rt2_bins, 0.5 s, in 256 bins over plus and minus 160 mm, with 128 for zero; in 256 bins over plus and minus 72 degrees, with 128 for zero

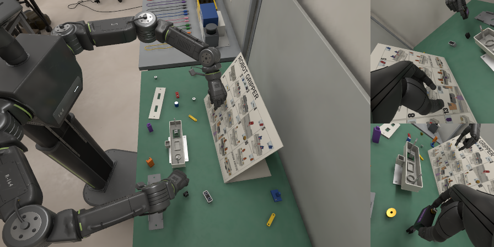R 564 -194 140, 0 -1 -100, 35 94 0, 23, tips 13 14 105, 13 62 105, 6 38 52, -9 35 47, -18 35 43. L 659 150 199, -1 0 -100, -47 88 0, 12, tips 13 -22 105, 13 -56 106, 5 -36 62, -8 -33 56, -18 -33 50. Base. Camera 690 -424 912, -16 54 -83, 98 18 -7

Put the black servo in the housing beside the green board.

0 105 227 134 128 128 170 230 128 128 128 128 128 128 128 128 128 128 128 128 128 128 128 128 129 128 128 128 128 217 128 128 128 128 128 128 128 128 128 128 128 128 128 128 128 128 128 128
